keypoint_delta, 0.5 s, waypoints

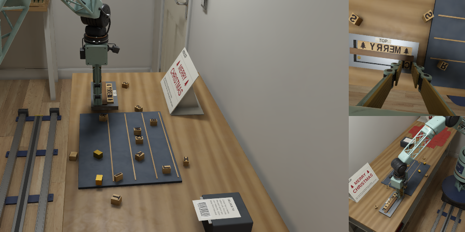R -253 772 1430, 0 100 0, 17 0 -99, 32. Base. Camera 820, 4 51 86, 100 -7 0

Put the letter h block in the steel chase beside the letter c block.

R508486491501499493498499508 B500500500
